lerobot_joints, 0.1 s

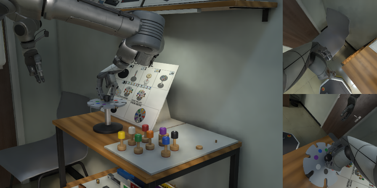R joints 68 32 -80 76 -67 54 111, 545 42 943, 0 0 -100, -35 94 0, 23, tips 15 31 134, 26 71 136, 7 69 135, -11 46 60. L joints 67 100 -92 131 -112 59 -43, 392 375 1000, 9 -50 -86, -20 -86 47, 49, tips 13 -18 134, 26 -84 136, 7 -84 136, -11 -43 72. Torso joints 827. Base. Camera -112 -1048 1238, 59 77 -22, 79 -61 -1
{"right_j1.pos": 67.5, "right_j2.pos": 32.3, "right_j3.pos": -80.5, "right_j4.pos": 76.2, "right_j5.pos": -67.2, "right_j6.pos": 54.1, "right_j7.pos": 111.3, "right_grip.pos": 22, "right_thumb_x.pos": 15.4, "right_thumb_y.pos": 31.2, "right_thumb_z.pos": 133.9, "right_index_x.pos": 26.2, "right_index_y.pos": 71.4, "right_index_z.pos": 135.7, "right_middle_x.pos": 7.1, "right_middle_y.pos": 69.3, "right_middle_z.pos": 135.4, "right_ring_x.pos": -10.8, "right_ring_y.pos": 46.3, "right_ring_z.pos": 60.0, "left_j1.pos": 67.2, "left_j2.pos": 99.8, "left_j3.pos": -92.5, "left_j4.pos": 130.6, "left_j5.pos": -111.7, "left_j6.pos": 58.5, "left_j7.pos": -43.2, "left_grip.pos": 47, "left_thumb_x.pos": 13.3, "left_thumb_y.pos": -18.4, "left_thumb_z.pos": 134.3, "left_index_x.pos": 25.6, "left_index_y.pos": -83.8, "left_index_z.pos": 135.6, "left_middle_x.pos": 6.6, "left_middle_y.pos": -83.6, "left_middle_z.pos": 135.6, "left_ring_x.pos": -10.8, "left_ring_y.pos": -43.4, "left_ring_z.pos": 71.7, "t1.pos": 827.0, "forward.pos": 0.0, "left.pos": 0.0, "turn_left.pos": 0.0}

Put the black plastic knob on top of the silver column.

{"right_j1.pos": 68.2, "right_j2.pos": 29.0, "right_j3.pos": -79.9, "right_j4.pos": 70.6, "right_j5.pos": -64.0, "right_j6.pos": 63.3, "right_j7.pos": 97.6, "right_grip.pos": 23, "right_thumb_x.pos": 15.4, "right_thumb_y.pos": 30.2, "right_thumb_z.pos": 133.9, "right_index_x.pos": 26.3, "right_index_y.pos": 71.8, "right_index_z.pos": 135.8, "right_middle_x.pos": 7.1, "right_middle_y.pos": 70.3, "right_middle_z.pos": 135.4, "right_ring_x.pos": -10.8, "right_ring_y.pos": 45.5, "right_ring_z.pos": 60.6, "left_j1.pos": 67.2, "left_j2.pos": 99.9, "left_j3.pos": -92.5, "left_j4.pos": 130.6, "left_j5.pos": -111.7, "left_j6.pos": 58.5, "left_j7.pos": -43.2, "left_grip.pos": 47, "left_thumb_x.pos": 13.2, "left_thumb_y.pos": -18.5, "left_thumb_z.pos": 134.1, "left_index_x.pos": 26.1, "left_index_y.pos": -83.8, "left_index_z.pos": 135.3, "left_middle_x.pos": 6.6, "left_middle_y.pos": -83.7, "left_middle_z.pos": 135.6, "left_ring_x.pos": -10.9, "left_ring_y.pos": -43.8, "left_ring_z.pos": 71.5, "t1.pos": 827.0, "forward.pos": 0.0, "left.pos": 0.2, "turn_left.pos": 0.0}
